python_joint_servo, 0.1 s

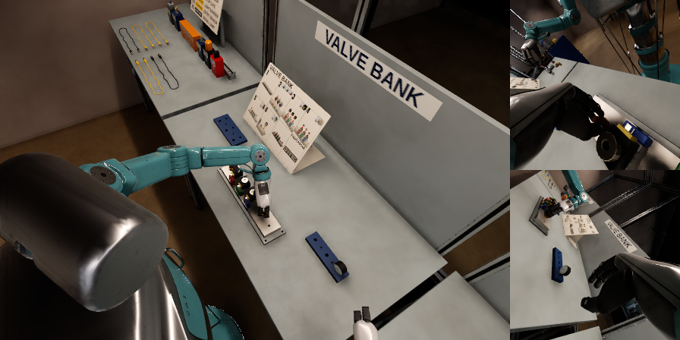R joints 7 28 8 111 71 -63 -60, 481 -260 172, 50 19 -85, 45 78 44, 30, tips 15 24 125, 24 69 125, 6 69 125. L joints 48 34 -48 71 89 -84 -85, 459 210 60, 0 0 -100, 27 96 0, 11, tips 15 -33 124, 24 -58 126, 6 -60 125. Torso joints 409. Base. Camera 182 -229 977, 30 53 -79, 87 -49 0
right.servo_j([0.120, 0.494, 0.144, 1.939, 1.241, -1.098, -1.040])
right.gripper.move(0.030)
right.move_thumb(0.015, 0.024, 0.125)
right.move_index(0.024, 0.069, 0.125)
right.move_middle(0.006, 0.069, 0.125)
left.servo_j([0.831, 0.601, -0.841, 1.231, 1.553, -1.458, -1.492])
left.gripper.move(0.011)
left.move_thumb(0.015, -0.033, 0.124)
left.move_index(0.024, -0.058, 0.126)
left.move_middle(0.006, -0.060, 0.125)
torso.move(0.409)
base.move(0.000, 0.000, 0.000)

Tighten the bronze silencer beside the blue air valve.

right.servo_j([0.121, 0.494, 0.144, 1.937, 1.241, -1.098, -1.040])
right.move_thumb(0.015, 0.024, 0.124)
right.move_index(0.024, 0.069, 0.126)
left.servo_j([0.671, 0.719, -0.762, 1.495, 1.428, -1.174, -0.984])
left.gripper.move(0.015)
left.move_thumb(0.016, -0.031, 0.124)
left.move_index(0.024, -0.062, 0.126)
left.move_middle(0.006, -0.064, 0.125)
